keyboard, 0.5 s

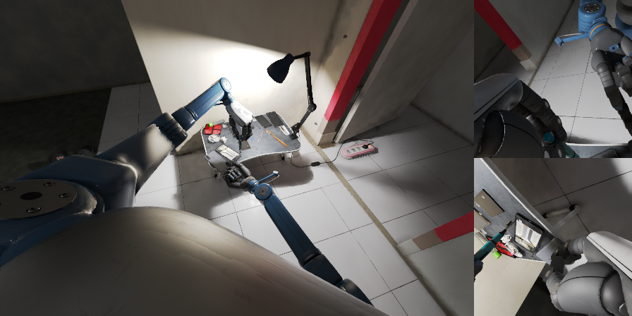R -44 751 624, -62 -38 69, -25 93 28, 0, tips 46 111 135, 41 156 173, 7 57 91, -14 54 83, -31 53 78. L 16 731 763, 2 100 -8, -82 6 57, 2, tips 20 -56 176, 33 -78 177, 9 -80 177, -14 -61 79, -32 -60 72. Camera 1115, 0 76 65, 100 0 0

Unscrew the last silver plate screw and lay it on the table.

L> r4 w1 x2
